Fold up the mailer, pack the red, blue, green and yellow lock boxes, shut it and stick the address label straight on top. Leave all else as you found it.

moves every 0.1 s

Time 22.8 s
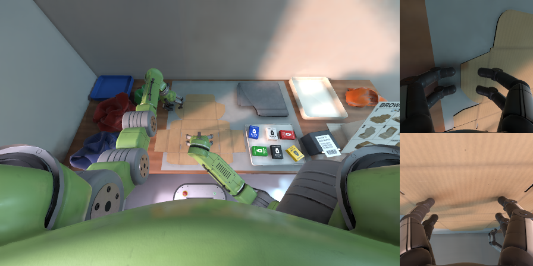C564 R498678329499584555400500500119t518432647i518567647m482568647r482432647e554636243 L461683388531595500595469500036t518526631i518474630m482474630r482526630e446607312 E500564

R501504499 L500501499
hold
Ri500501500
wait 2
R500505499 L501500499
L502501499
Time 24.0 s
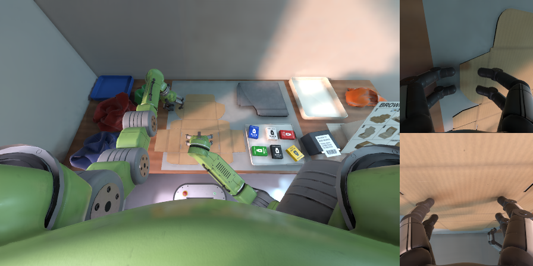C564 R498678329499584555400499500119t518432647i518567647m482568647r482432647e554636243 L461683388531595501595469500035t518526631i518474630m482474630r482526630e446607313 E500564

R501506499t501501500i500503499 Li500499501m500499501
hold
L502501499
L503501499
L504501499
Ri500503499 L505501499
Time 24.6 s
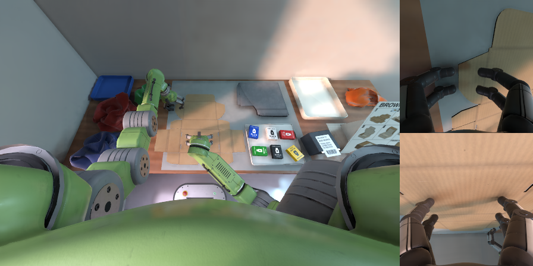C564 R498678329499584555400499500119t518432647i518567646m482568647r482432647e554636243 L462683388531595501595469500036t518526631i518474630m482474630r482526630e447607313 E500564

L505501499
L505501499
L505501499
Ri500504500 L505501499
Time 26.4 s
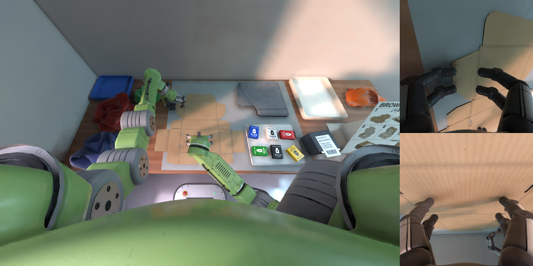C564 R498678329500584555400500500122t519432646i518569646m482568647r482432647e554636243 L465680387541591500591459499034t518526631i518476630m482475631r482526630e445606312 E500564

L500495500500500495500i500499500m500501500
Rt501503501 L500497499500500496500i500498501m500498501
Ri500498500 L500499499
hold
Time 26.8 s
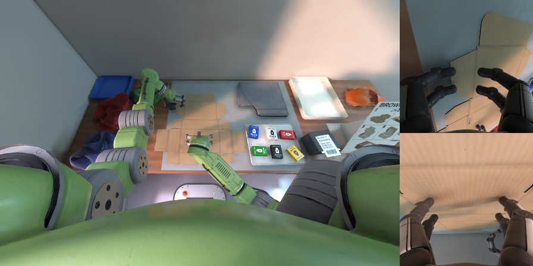C564 R498678329500584555400500500122t519432646i518569646m482568647r482432647e554636243 L465678388546589500589454499035t518526631i518475631m482475631r482526630e444606313 E500564

Rt500504501 Lm500499500
Ri500497501 L498498498
L489488496503500497500
L479478494507500493500e486511481
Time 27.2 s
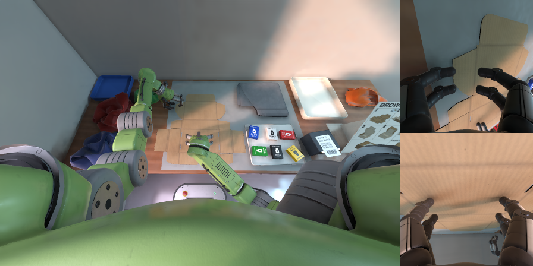C564 R498678329500584554400500500122t519432646i518570646m482568647r482432647e554636243 L462675387548587503588452498036t518526631i518474631m482474631r482526630e442606311 E500564

Ri500496502 L474473492508500491500
L475474492508501491500
Rt500504502i500495502 L485483496
L495493499
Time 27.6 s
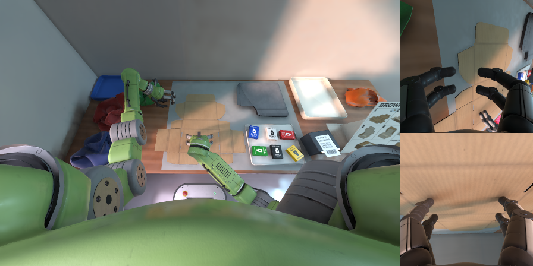C564 R498678330500584555400500500121t518431647i518569647m482568647r482432647e554636244 L454667385556582511583444493036t518526631i518474631m482474631r482526630e437610304 E500564

Rt500505502
hold
hold
Ri500495501
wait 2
Rt501506501 L501500500
Ri500494502
hold
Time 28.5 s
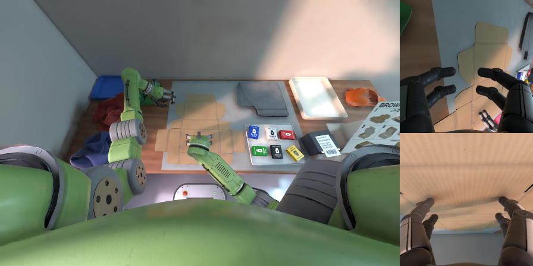C564 R498678329500584555400500500121t518432647i518569646m482568647r482432647e554636243 L454667385556582510583444493036t518526631i518474631m482474631r482526630e437609304 E500564

hold
Lt500502502i500498502m500498502r500502502
Rt500506501i500493502 Lt500512510i500488510m500488510r500512511
Lt500524515i500470516m500471516r500530516
Lt500541513i500463514m500463514r500537514
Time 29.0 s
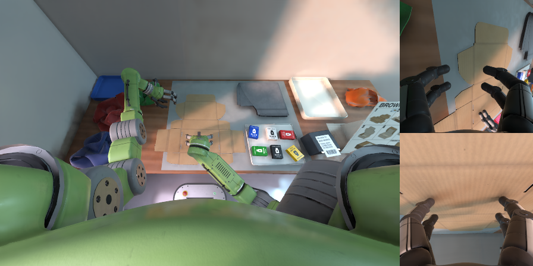C564 R498678329500584555400500500120t518433646i518569646m482568647r482432647e554636243 L454667385556582510583444493071t518543643i518455644m482455644r482545644e437609304 E500564

Ri500493502 Lt500532507i500468507m500468507r500532507
Ri500492502 Lt500522501i500478500m500478500r500522500
Rt501505501 Lt500510499m500489499r500511499
hold
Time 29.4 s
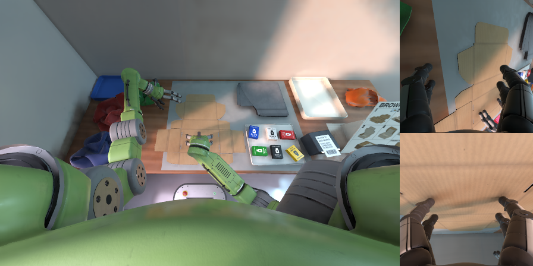C564 R498678329500584555400500500120t518432646i518568646m482568647r482432647e554636243 L454667385556582510583444493126t518573647i518427647m482426647r482573646e437609304 E500564

hold
Ri500492503 Li500499500
L498499498500497497500t500493500i500505500m500505500r500494500
L494497495499492494500t500494500
Rt501505502 L491496493498489491500t500490500i500511500m500510500r500490500
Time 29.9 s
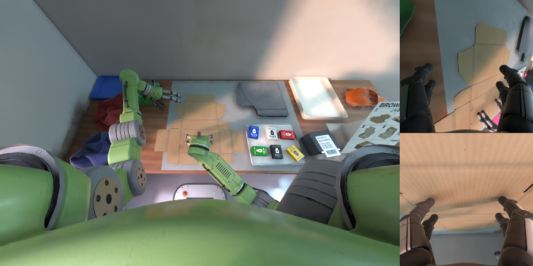C564 R498678329499584555400499500120t518433646i518568647m482568647r482432647e554636243 L453666384559580513580441497122t518569647i518431647m482430647r482569647e436610302 E500564

Ri500491502 L491496493498488490500t500490500i500512500m500511500r500489500
L491496493498488490500t500491500i500512500m500511500r500488500
L491496493497488490500t500493500i500511500m500511500r500488500
Re500500500 L491496493497487489500t500495500i500512500m500511500r500488500e495511485
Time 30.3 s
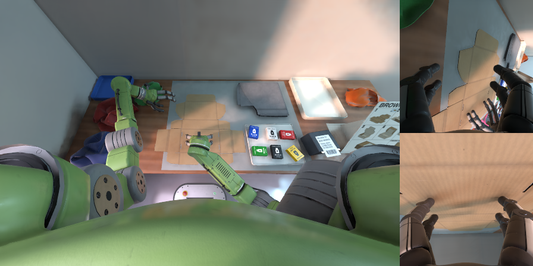C564 R498678329499584555400500500120t518432647i518568647m482568647r482432647e554636243 L449664382567571521570430513098t518558647i518444647m482443647r482556647e433613296 E500564

L492496493498487489500t500495500i500512500m500511500r500488500
L494499493499490491500t500494500i500512500m500511500r500488500
L496501495501493493500t500493500i500512500m500511500r500488500
Rt501505501 L498505496502495494500t500491500i500512500m500511500r500488500
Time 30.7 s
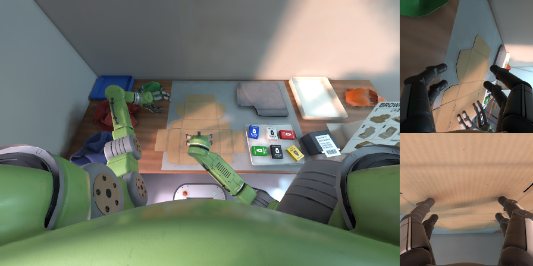C564 R498678330499584555400500500120t518432647i518568647m482568647r482432647e554636244 L446664380572562531558422524077t518551647i518458647m482456647r482542647e432617290 E500564

L498506497502496495500t500491500i500512500m500512500r500488500
L498506497503497495500t500491500i500512500m500512500r500488500
L498506497503497495500t500491500i500512500m500512500r500488500
L498507496502496495500t500489500i500512500m500513500r500488500
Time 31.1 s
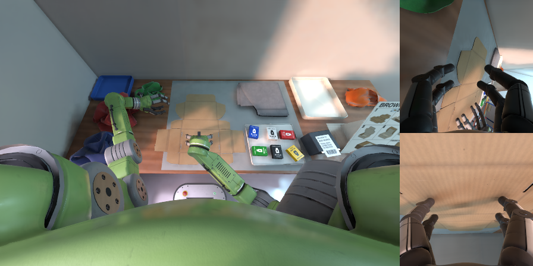C564 R498678330499584555400500500120t518432647i518568647m482568647r482432647e554636243 L445666379575556537550417524052t518540647i518471647m482469647r482528647e432620287 E500564

L498506496503496495500t500488500i500512500m500513500r500488500
L498506497503496495500t500495500i500506500m500506500r500495500
L498506497503496495500t500494500i500506500m500506500r500494500
L498504497502497496500t500494500i500506500m500506500r500494500
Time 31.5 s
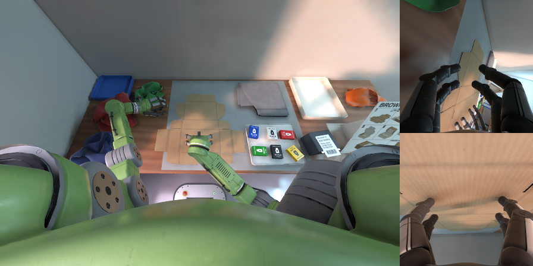C564 R498678330499584555400500500120t518432647i518568647m482568647r482432647e554636244 L444669378576548543543413523033t518530647i518482647m482479647r482519647e432622284 E500564

L500502498
Lt500494500i500506500m500506500r500494500
Lt500494500i500506500m500506500r500494500
Lt500494500i500506500m500506500r500494500
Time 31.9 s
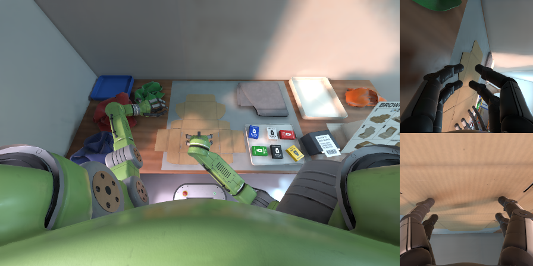C564 R498678330499584555400500500120t518432647i518568647m482568647r482432647e554636244 L444669377576547545541412523018t518522647i518488647m482486647r482512647e432623283 E500564

Lt500494500i500506500m500506500r500494500
Lt500494500i500506500m500506500r500494500 B499500500
Lt500494500m500506500 B490502500
Lt500494499m500505499 B476504500
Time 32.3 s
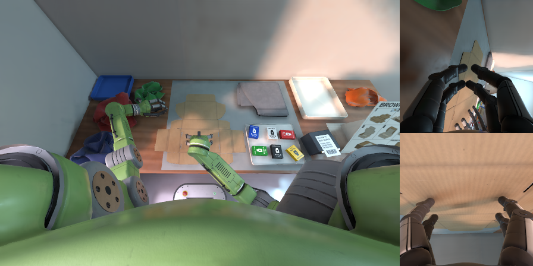C564 R498678329499584555400499500119t518432647i518567647m482568647r482432647e554635242 L444670377576547544541412523004t518515647i518495647m482492648r482506647e431623282 E500564

Lt500494499r500498499 B460507500
Rt502504501i500493501 Lt500494500 B450509500
Ri500495501 Lm500503499 B444510500
Ri500497501 Lt500495500 B445509501
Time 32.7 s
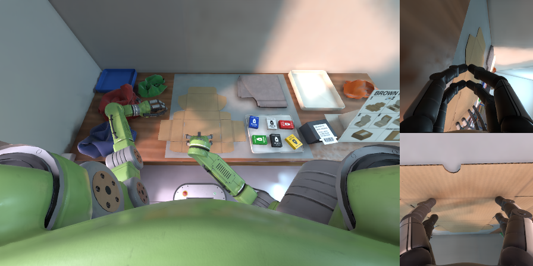C564 R498678329499583555400499500111t518435647i518562648m482568647r482432647e555635243 L444669376576547545541412523000t518509647i518495647m482493648r482507648e432623282 E500564

Rt502501500i500499500 L500501502t500498499i500503498m500505498r500495498 B452508501
Rt501500500i500501500 Lt500489494i500517491m500518491r500482491 B464506500
Rt501499500i500502500 Lt500478487i500533478m500534478r500466478 B480504499
Rt501498500i500503500 Lt500468477i500544462m500546461r500455461
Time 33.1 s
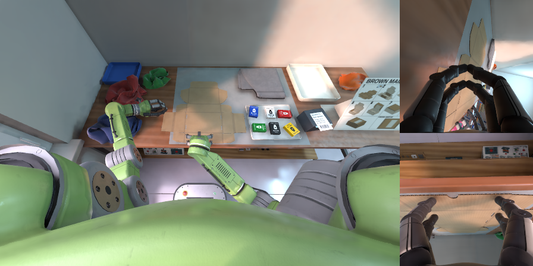C563 R498678331500583556400500500111t519436647i518562648m482568647r482432647e555636245 L444669378576546545541411522000t518507646i518496647m482494647r482505647e432623285 E500564

Ri500504500 Lt500467476i500545460m500546459r500454459
Rt500497499i500506499 Lt500468477m500546460r500455460
Ri500506499 Li500544461
Rt500498499i500506498
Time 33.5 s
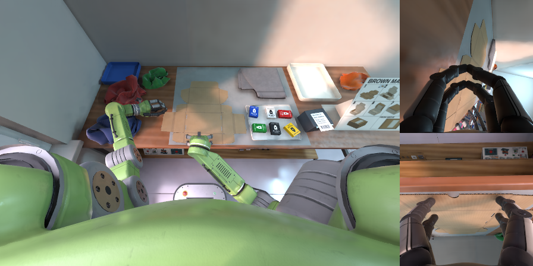C564 R498678329499584554400499499115t519433647i518564647m482568647r482432647e554635243 L444670377576547544541412523000t518505645i518496646m482496647r482504646e431623283 E500564

Rt500498500i500507499
Ri500507498
Rt500498500i500508498
Ri500509498
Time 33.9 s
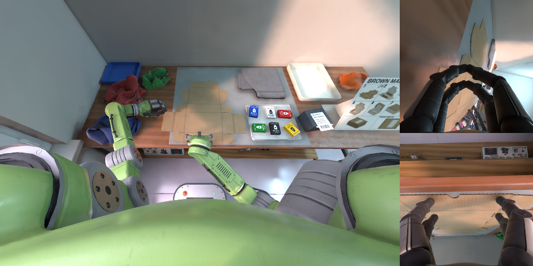C564 R498678330499584555400499500116t518432647i518564647m482568647r482432647e554635243 L444669377576547545541412523000t518505645i518496646m482496647r482504646e431623284 E500564

Ri500509498
R500498500499500500500i500510498
R501490505492500500500
R502481511486500500500i500502499
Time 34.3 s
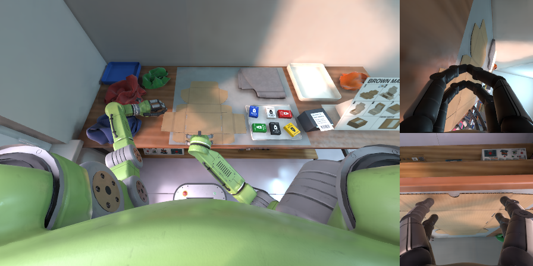C564 R498676330499586551400499500126t519431647i518573646m482568647r482432647e553635244 L444669377576547544541412523000t518505645i518496646m482496647r482504646e431623283 E500564

R504486515484500500500t500501500i500496501
R506495517484501500500i500495501
R507500518484501500500i500496501
R506500517485501500500
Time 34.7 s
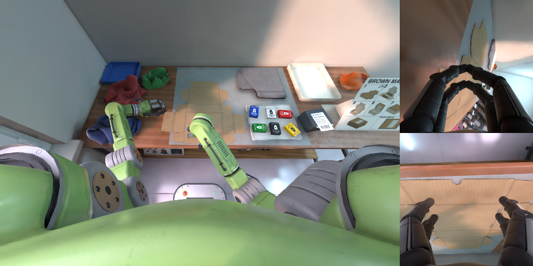C564 R500674336499596529400499501121t519432646i518569646m482568647r482432647e543632256 L444669377576547544541412523000t518505645i518496646m482496647r482504646e432623283 E500564

R506501517485501500500
R506502517485501500500
R506502518485501500500
R506503517487501500500
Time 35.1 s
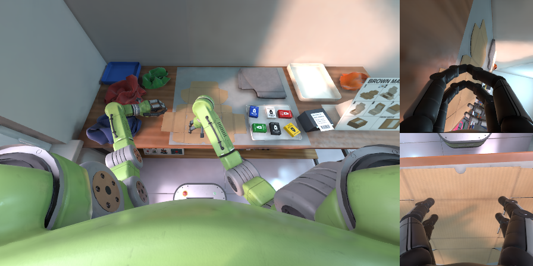C564 R502675343499600508400499502120t519432646i518568647m482568647r482432647e537627271 L444669377576547545541412523000t518505645i518496646m482496646r482504646e432623283 E500564

R505506514492500500500
R504509509497500500500
R503508504
R502505501
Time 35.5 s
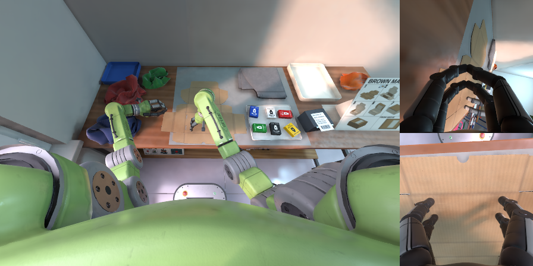C564 R504678348499600500400499503120t519432646i518568647m482568647r482432647e536625278 L444669377576547544541412523000t518505645i518496646m482496647r482504646e432623282 E500564

R501504499
R500503499
R500502499
hold
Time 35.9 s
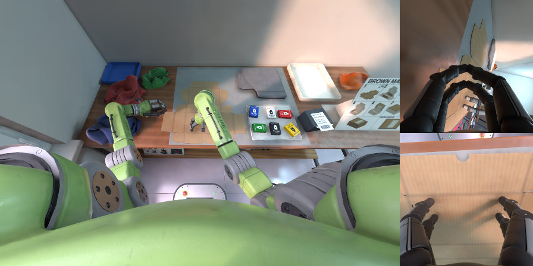C564 R504679348499600500400499503120t519432646i518568647m482568647r482432647e536625278 L444669377576547544541412523000t518505645i518496646m482496647r482504646e432623283 E500564

hold
hold
hold
R500500494
R499500489
